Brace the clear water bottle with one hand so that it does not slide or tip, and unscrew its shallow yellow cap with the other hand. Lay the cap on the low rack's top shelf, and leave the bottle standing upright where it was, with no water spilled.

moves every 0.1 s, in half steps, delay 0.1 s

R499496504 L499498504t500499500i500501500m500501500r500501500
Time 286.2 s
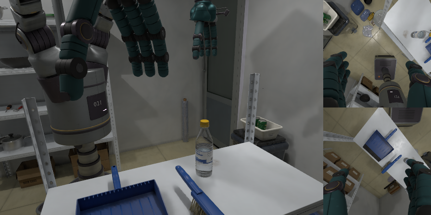C517 R479512348500600500545500589202t500381732i537616735m500616735r463616735e395400419 L553510510500600500455501410202t500620732i537383734m500383734r463383734e465384568

R503496509500506500500t500506500i500494500m500494500r500494500 L494504500497502497500t500494500i500506500m500506500r500506500
R511496517500518500500t500511500i500489500m500489500r500489500 L490514493493504496500t500488500i500512500m500512500r500512500
R521496530500532500500t500511500i500489500m500489500r500489500 L483528486489508491500t500489500i500512500m500512500r500512500
R531498540500542500500t500509499i500489499m500489499r500489499 L479540479483510486500t500491500i500511500m500511500r500511500
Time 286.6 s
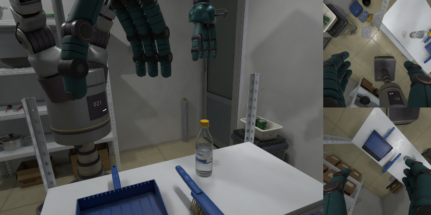C517 R481512350500600500557500582186t500391732i537606735m500606735r463606735e397400420 L552513507503600496453498412186t500609732i537395735m500395735r463395735e464383570

R540498550499556501500t500507499i500489499m500489499r500489499 L472552471478514483500t500493500i500511500m500511500r500511500
R549498559499568501500t500506500i500489500m500489500r500489500 L465564464472516480500t500494500i500511500m500511500r500511500
R556500566500574500500t500507500i500488500m500488500r500488500 L464572460469518477500t500494500i500511500m500511500r500511500
R557504567500574500500t500508500i500487500m500487500r500487500 L464574457468518476500t500493500i500511500m500511500r500511500
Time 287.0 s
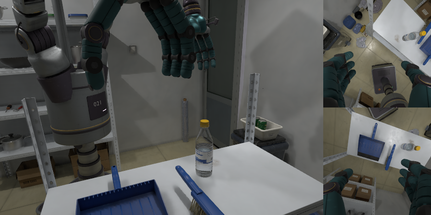C517 R491513361500600500589500546165t500399732i537592735m500592735r463592735e404398426 L546528498515596478441491419165t500601733i537408735m500408735r463408735e461380577

R552504561500570500500t500508500i500488500m500488500r500488500 L467568457468518478500t500492500i500511500m500511500r500511500
R546504556500564500500t500509500i500488500m500488500r500488500 L469562463472516483500t500491499i500511500m500511500r500511500
R542504551501558499500t500509499i500488500m500488500r500488500 L473556467475514483500t500491499i500511500m500511500r500511500
R539504549501554499500t500510499i500488500m500488500r500488500 L475554469476514484500t500490499i500511500m500511500r500511500
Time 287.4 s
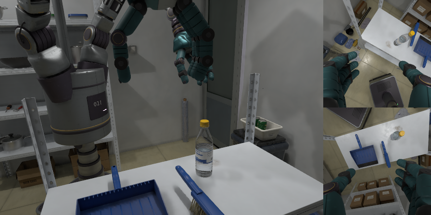C517 R501515372499600500600501501143t500407732i537578734m500578734r463578734e410398432 L541540489524588460431486429144t500593732i537420735m500420735r463420735e465382581

R536504546500552497500t500511500i500488500m500488500r500488500 L478552469476514484500t500490500i500505500m500505500r500505500
R538506547499554499500t500511500i500488500m500488500r500488500 L478552466475514486500t500489500i500504500m500504500r500504500
R545510554501562499500t500512500i500488500m500488500r500488500 L475560457472516483500t500489500e598598549
R552514559501570499500t500512500i500488500m500488500r500488500 L475570452469518480500t500498500i500502500m500502500r500502500e608622542
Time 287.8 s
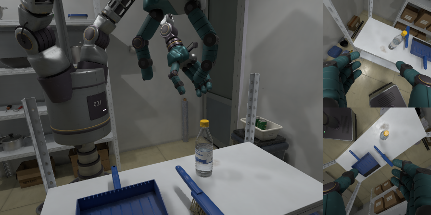C517 R510517381499600500591500460116t500419732i537563734m500563734r463564734e417398438 L537552481530578444423485438125t500581732i537428735m500428735r463428735e478393588

R552518559501572499500t500512500i500488500m500488500r500488500 L474574445466520480500t500488500i500508500m500508500r500508500e613644538
R550520560500572500500t500512500i500488500m500488500r500488500 L477572445466520480500t500497500i500501500m500501500r500501500e604652524
R549522559499574499500t500512500i500488500m500488500r500488500 L478572443466520480500t500492500i500503500m500503500r500503500e591648490
R547528557499574499500t500512500i500490500m500490500r500490500 L479572442466518480500t500501500i500496500m500496500r500496500e577644456
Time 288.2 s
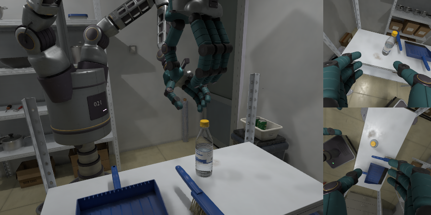C517 R522521394499600500556501417088t500433732i537549735m500549735r463549735e427401446 L532567469531559425412487454113t500573732i537432735m500432735r463432735e498417592

R543536553500572497500t500512500i500495500m500495500r500495500 L481570438468518481500t500501500i500497500m500497500r500497500e564646446
R541542547500570497500t500512500i500497500m500497500r500497500 L484566438471518481500t500501500e554652458
R532544539500564497500t500512500 L489560440473516481500
R525544531500558497500t500506500i500500501m500500501r500500501 L496552445476514481500
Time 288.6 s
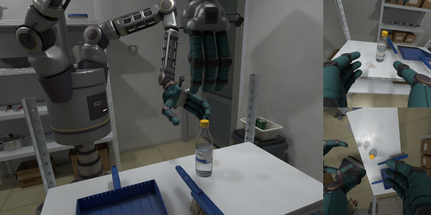C517 R531530404499600500504500400066t500447732i537542734m500542734r463542734e437406455 L529581455526537411405492469115t500573732i537430735m500430735r463430735e512446583

R515544521500550497500t500505499i500496500m500496500r500496500 L499542450479512484500
R507540513500542497500t500501500i500499500m500499500r500499500 L500530458483510489500
R501530504501532499500t500505500 L502522467489506491500
R500520503501522499500t500502500i500500499m500500499r500500499 L502516476493504493500
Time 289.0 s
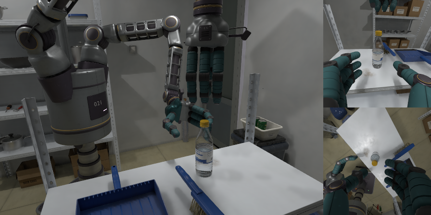C517 R535541408500600500465500406059t500453732i537540735m500540735r463540735e444412461 L529590444520519404402498480116t500573732i537429735m500429735r463429735e516474578

R497510500499510499500t500510498i500495499m500495499r500495499 L500508486496500496500
R496502501499502499500t500502500i500501500m500501500r500501500
hold
L499496501500500500500
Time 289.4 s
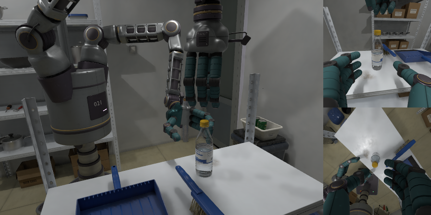C517 R535542408500600500461500408052t500458731i537538734m500538734r463538734e445412461 L530591442520517403402500480116t500573732i537429735m500429735r463429735e517477577

hold
hold
L497496500
hold
L496494501
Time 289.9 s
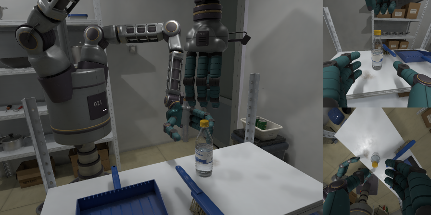C517 R535542408500600500461500408055t500457732i537541734m500540734r463540734e445412461 L530591442519517403402500480116t500573732i537429735m500429735r463429735e517477577

R496494501 L496492501
R494492503
L497494500
hold
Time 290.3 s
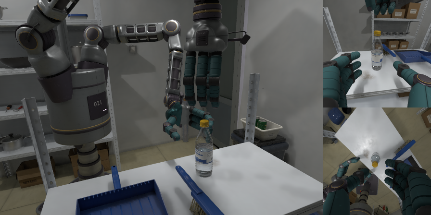C517 R535542409500600500461500408055t500457732i537541734m500540734r463540734e444411461 L529591442519517403402500480116t500573732i537429735m500429735r463429735e517477578

hold
R499502499500514500500 L500500489t500499500i500502500m500502500r500502500
R499508499500528500500 L503502477t500493500i500507500m500507500r500507500
R497516500500542500500 L505504465t500488500i500512500m500512500r500512500
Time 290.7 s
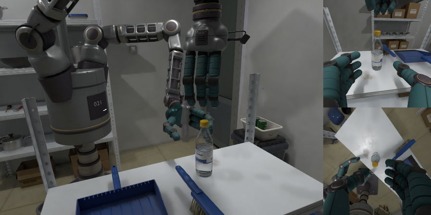C517 R535542408500600500455500411055t500457732i537541734m500541734r463541734e445412462 L529591440519517403402500480115t500573732i537430735m500430735r463430735e516478576

R497520497500554500500 L509506458t500492500i500504500m500504500r500504500
R497520497500560500500 L509506452t500499500i500501500m500501500r500501500
R497520497500560500500 L508506451t500497500i500503500m500503500r500503500
R497520500499560499500 L508506451t500490499i500506500m500506500r500506500
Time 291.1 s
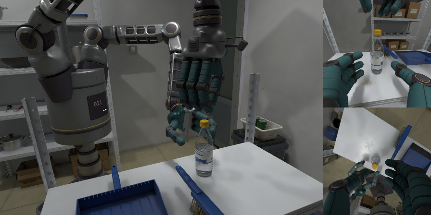C517 R535546408500600500427500432055t500457732i537541734m500541734r463541734e448415464 L531593432519516403402500481099t500565732i537437735m500437735r463437735e516481571

R497518500499558499500 L508508453t500478497i500512499m500512499r500512499
R496516501500552500500 L508504456t500498500i500501500m500501500r500501500
R497514500500546500500 L506504463t500506501i500498500m500498500r500498500e493510465
R497512500499538501500 L505502470
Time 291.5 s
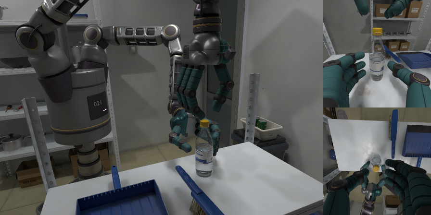C517 R535552408500600501403500474055t500457732i537541734m500541734r463541734e452419468 L534595421519516403402500481081t500553731i537444734m500444734r463444734e515485562

R496510501499530501500 L502500476
R499504501499522499500 L502498482501498499500t500502500
R497502500499516499500 L502498487
R497500500
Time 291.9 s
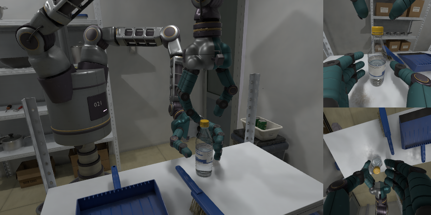C517 R535554408500600501400500496055t500457732i537541734m500541734r463541734e453420470 L535596416519517403402500481091t500561732i537442734m500442734r463442734e514486559

L499498499
hold
hold
hold
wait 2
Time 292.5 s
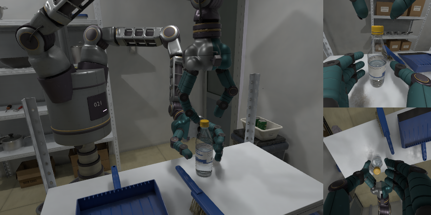C517 R535554407500600500400500497055t500457732i537541734m500541734r463541734e453421470 L535596415520517403402500480092t500561732i537442734m500442734r463442734e514486559

L499496501
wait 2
R497500503t500504500i500495500m500495500r500495500 L499496504t500494500i500506500m500506500r500506500
R497504503 Lt500489500i500511500m500511500r500511500
R499508501t500504500 Lt500488500i500512500m500512500r500512500
R497512500t500504500i500497500m500497500r500497500 L499496501t500488500i500512500m500512500r500512500
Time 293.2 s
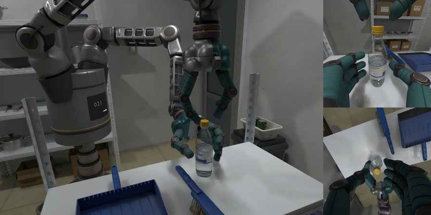C517 R535556408500600500400500497048t500460732i537536734m500536734r463536734e453421470 L535596416520517403402500480074t500553732i537451735m500451735r463451735e514486559

R497514500t500506499i500497500m500497500r500497500 Lt500487500i500512500m500512500r500512500
R497514503t500501500i500498500m500498500r500498500 Lt500488500i500511500m500512500r500512500
R497512503t500504499i500498499m500498499r500498499 Lt500493498i500503499m500503499r500503499
R497510503t500511497i500494498m500494498r500494498 Lt500482494i500506498m500507498r500507498
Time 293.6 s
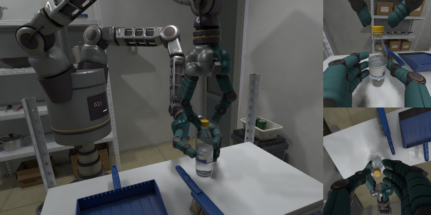C517 R535559408500600500400500497042t500464731i537534734m500534734r463534734e454423470 L535596416520517403402500480057t500545733i537460735m500460735r463460735e514486559

R499510501t500501500i500499500m500499500r500499500 Lt500470489i500512496m500512496r500513496
R499508501t500497501i500502501m500502501r500502501 Lt500469489i500514496m500515496r500515496
R499506501t500494502 Lt500469489i500518495m500518495r500519495
R499504501 Lt500470490
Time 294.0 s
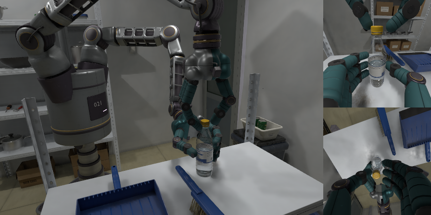C517 R535562408500600500400500497038t500466731i537533734m500533734r463533734e455424470 L535596416520517403402500480053t500541731i537460734m500460734r463459734e514486559

R497504500
hold
R497498503
hold
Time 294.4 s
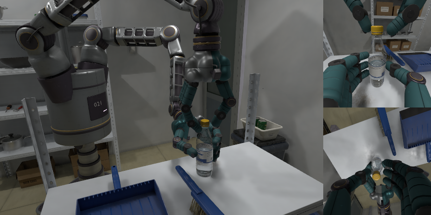C517 R535563408500600500400500497041t500464732i537534734m500534734r463534734e455425469 L535596416520517403402500480052t500541731i537461734m500460734r463460734e514486559

hold
hold
R499498501t500502500i500498500m500498500r500498500 L499496501501500501500
R500498503t500504500i500496500m500496500r500496500
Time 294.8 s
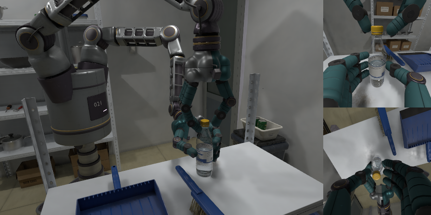C517 R535563408500600500400500497041t500464732i537534734m500534734r463534734e455425470 L535596416520517403402500480052t500541731i537461734m500460734r463460734e514486559

Ri500496500m500496500r500496500 L499496501500500500500
R499496504t500504500i500496500m500496500r500496500
Rt500504500i500496500m500496500r500496500
Rt500504500i500496500m500496500r500496500
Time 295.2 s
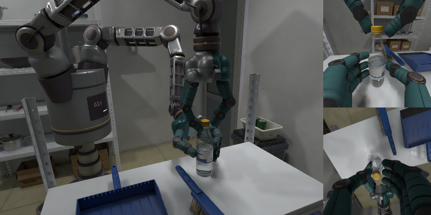C517 R535563408500600500400500497031t500469731i537529734m500529734r463529734e455425470 L535596416520518404402500480052t500541731i537461734m500461734r463460734e514486559

Rt500504500i500496500m500496500r500496500 L497496500
Rt500504500i500496500m500496500r500496500
Rt500504500i500496500m500496500r500496500
Rt500499500i500496500m500496500r500496500
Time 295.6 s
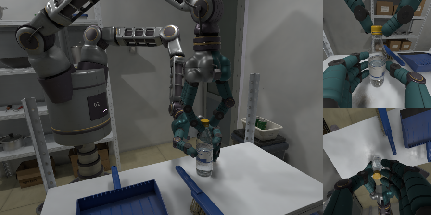C517 R535563408500600500400500497022t500473732i537524734m500524734r463524734e455425470 L535596416520518404402500480052t500541731i537461734m500461734r463460734e514486559

Ri500496500m500496500r500496500
Ri500496500m500501500r500496500
R499496501i500496500r500496500
Ri500496500r500496500
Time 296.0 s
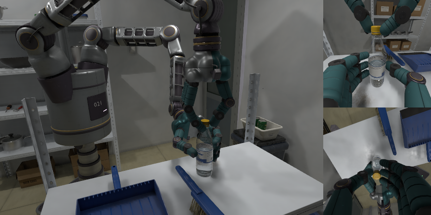C517 R535563408500600500400500497023t500471732i537520734m500523735r463520734e455425470 L535596416520518404402500480052t500541731i537461734m500461734r463460734e514486559

Ri500496500r500496500
R497496500i500496500r500496500
Ri500495500r500496500
Ri500495500r500495500
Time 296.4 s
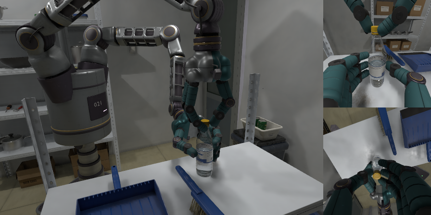C517 R535563408500600500400500497024t500471732i537514734m500524735r463515734e455425470 L535596416520518404402500480052t500541731i537461734m500461734r463460734e514486559

Ri500495500r500495500
Ri500501500r500500499
R499496501t500508497i500498498m500496498r500497498
Rt500514495i500495497m500493498r500494497
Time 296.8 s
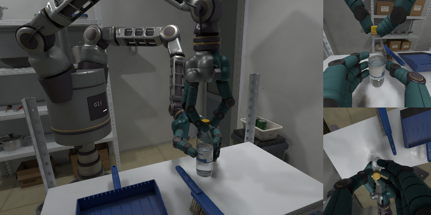C517 R535563408500600500400500497023t500472731i537511734m500523734r463513734e455425470 L535596416520518404402500480052t500541731i537461734m500461734r463460734e514486559

R499494501m500493498
R499494501t500512496i500495499m500493498r500492497
Rt500514495i500496499m500490497r500490496
Rt500517493i500496498m500489496r500488495
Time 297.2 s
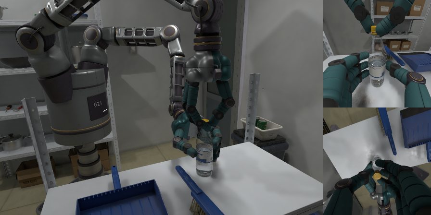C517 R535563408500600500400500497019t500476730i537506732m500523734r463513734e455425470 L535596416519518403402500480052t500541731i537461734m500461734r463460734e514486559

Rt500520491i500495497m500487495r500487494
R499494501500500500500t500522490i500495497m500485494r500485493
Rt500525489i500495498m500484494r500483493
hold
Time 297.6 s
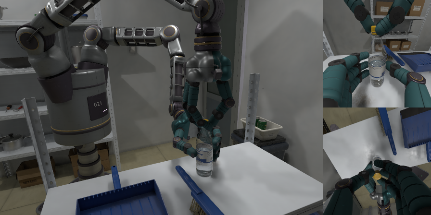C517 R536563408499600500400499496017t500477730i537499728m500522734r463512734e456425470 L535596416519517403402500480052t500541731i537461734m500461734r463460734e514486559

R496494501t500525489i500497499m500482494r500482493
hold
Rt500513495m500491497r500490496
Rt500499500i500501500m500500499r500500499 L499496501
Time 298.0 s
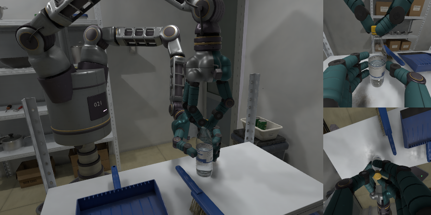C517 R535563409500600500400500496017t500477730i537497728m500523734r463513734e456425470 L535596416519517403402501481052t500541731i537461734m500461734r463460734e514486559

Ri500502501m500501500r500501500
Rt500499500i500503501m500501500r500501500
Rt500499500i500504501m500502500r500502500 Lt500471491i500516496r500518495
Rt500498499i500504500m500503499r500503499
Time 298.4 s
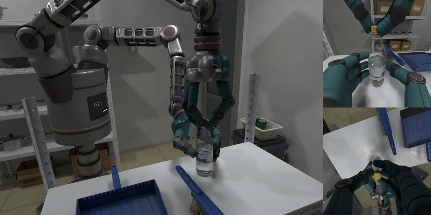C517 R535563408500600500400500497021t500475731i537499728m500524734r463514735e456425470 L535596416520518404402500480052t500541731i537461734m500461734r463460734e514486559

Rt500497499i500504500m500504499r500504499
Rm500502500
Rm500499500
Ri500505502m500497501r500503501
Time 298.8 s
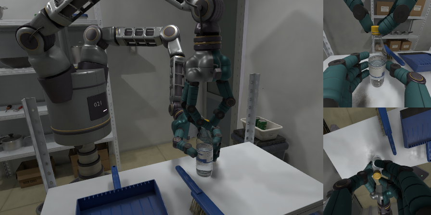C517 R535563408500600500400500497028t500472730i537503728m500528734r463518734e455425470 L535596416520518404402500480052t500541731i537461734m500461734r463460734e514486559

R497496500t500500501i500515504r500507501
R497496497t500500502i500519505m500499501
Rt500501502i500516504
R496496499i500510502r500502500
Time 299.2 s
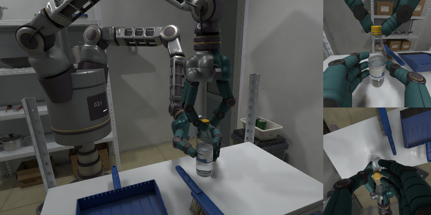C517 R535563408500600500400500497026t500471731i537521733m500525735r463525735e455425470 L535596416520518404402500480052t500541731i537461734m500461734r463460734e514486559

hold
Rt500499500
hold
R499496501t500505500i500496501m500495500r500495500
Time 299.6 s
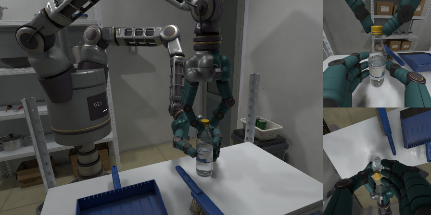C517 R535563408500600500400500497025t500472732i537525734m500526735r463525735e455425470 L535596416520518404402500480052t500541731i537461734m500461734r463460734e514486559

R499496501499500499500t500505500
Ri500496500m500494500r500495500
R497496503t500499500i500494500m500499500r500495500
Ri500494500r500495500
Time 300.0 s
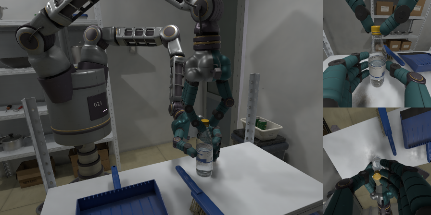C517 R535563408500600500400500497019t500475732i537521735m500522735r463520735e455424470 L535596416520518404402500480052t500541731i537461734m500461734r463460734e514486559

Rr500495500
R499498501i500494500r500494500
Ri500494500r500500499
Ri500494500
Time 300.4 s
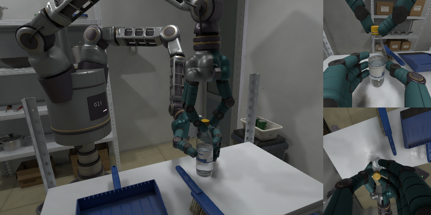C517 R535563408500600500400500497020t500473732i537513735m500522735r463516735e455425470 L535596416520518404402500480052t500541731i537461734m500461734r463460734e514486559

Rt500506498i500497499m500496499r500495499
Rt500517493i500494496m500490496r500488496
Rt500523491i500491495m500487495r500485495
hold
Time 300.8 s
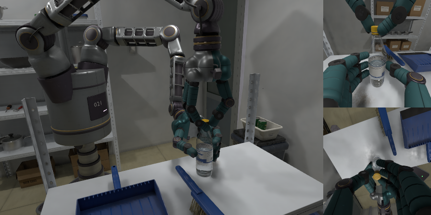C517 R535563408500600500400500497015t500477731i537506732m500520734r463515735e455425470 L535596416519518403402500480052t500541731i537461734m500461734r463460734e514486559

Rt500522491i500494498m500486495r500485494
Rt500524489i500496498m500484494r500483493
Rt500526487i500495497m500483493r500481492
Ri500497498
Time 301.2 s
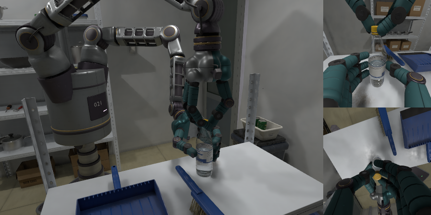C517 R535563408500600500400500497013t500478730i537499729m500520734r463515735e455425470 L535596416519517403402500480052t500541731i537461734m500461734r463460734e514486559

Rt500527488i500497499m500482493r500480492
Rt500526488
R497494500500496500500
R499494501501490499500
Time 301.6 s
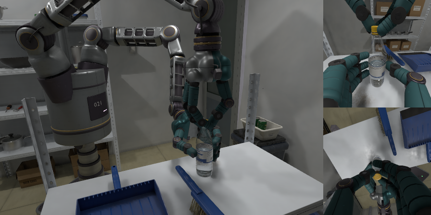C517 R535563408500600500400500496013t500479730i537497728m500520734r463516735e455425470 L535596416519517403402500480052t500541731i537461734m500461734r463460734e514486559

R499494501500484497500t500523490i500502501m500483494r500481492
R500494500499482499500t500518492i500504502m500485495r500483493
R500494500500482500500t500517493i500505502m500486495r500484494
R501494501500480500500t500520492i500502501m500484494r500483493
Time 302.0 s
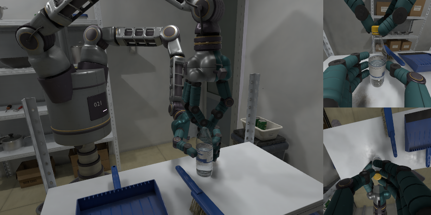C517 R536563408500600500401500483014t500479730i537500729m500521735r463515735e455425468 L535596416520517404402500480052t500542731i537462734m500461734r463461734e514486559

R500494500500480497500t500523489i500498499m500482493r500482492e506508494
R500494503500480497500t500526488i500496499m500481493r500480492
R500494503499480499500
R500494503499480499500i500498499
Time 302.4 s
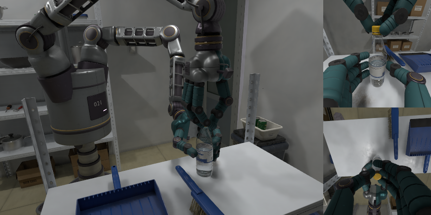C517 R536563408500600500405500470013t500479730i537497729m500521735r463515735e455425468 L535596416521517404402500479052t500543732i537462733m500462733r463462734e514486559

R500494503500480500500m500480492r500481492
R500494503500478500500
R501494501500478497500
R501494501500478497500
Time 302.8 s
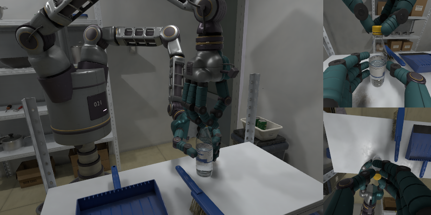C517 R537563408500600500409500458012t500480730i537496728m500520734r463515735e455425467 L535596416522517404402500478052t500543732i537463733m500462733r463462734e514486559

R500494503499478499500
R501494504499476499500 Li500513497
R501494504499476499500
R500494503501478499500
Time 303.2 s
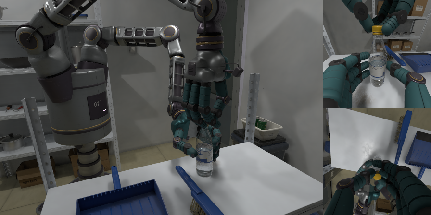C517 R537563409500600500415500447012t500480730i537496728m500520734r463515735e454425466 L535596416522517404402500478052t500543732i537463733m500463733r463462733e514486559

R500494503501478499500
R500494503499476499500
R500494503499476499500
R500494506501478499500
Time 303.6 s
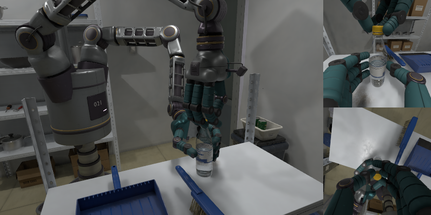C517 R538563409500600500425500434012t500480730i537496728m500520734r463516735e454424465 L535596416521517404402500478052t500543732i537463733m500462733r463462733e514486559

R500494503501484499500
hold
Rt500524489r500478490
hold
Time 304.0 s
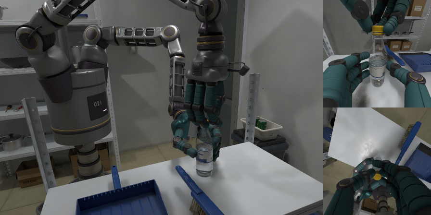C517 R538563409500600500430500429011t500480730i537496728m500520734r463516735e454424464 L535596416520517404402500479052t500543732i537463733m500462733r463462734e514486559

R497494503499498499500r500477489
hold
R499494501
R499496501501492499500
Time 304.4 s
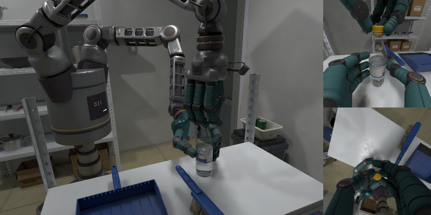C517 R538563409500600499430500429011t500480730i537496728m500520734r463516735e454424464 L535596416520517404402500480052t500543732i537463733m500462733r463462734e514486559

R501496501501480499500
R503494503501468499500t500522490i500501500m500483493r500478490
R503494506501458499500m500482493r500477490
R501494510501444499500t500524489
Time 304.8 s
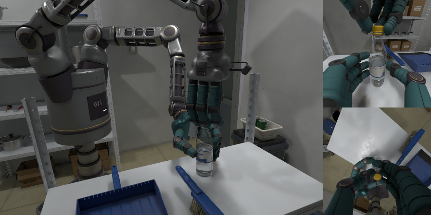C517 R539563410500600500444500417011t500480730i537497728m500520734r463516735e453424463 L535596416520517404402500480052t500543732i537462733m500462733r463462734e514486559

R500494511500428497500
R500494514500418497500r500476490
R497494514501414499500
R497494514500414500500
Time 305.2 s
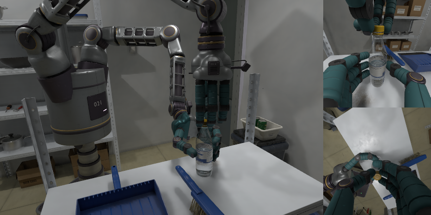C517 R539563412500600500504500400011t500480730i537497728m500519734r463516735e450423458 L535596416520518404402500480052t500543732i537462733m500462733r463462734e514486559

R496494513501416499500
R493494513501416499500
R489494511501416499500
R489494511501416499500
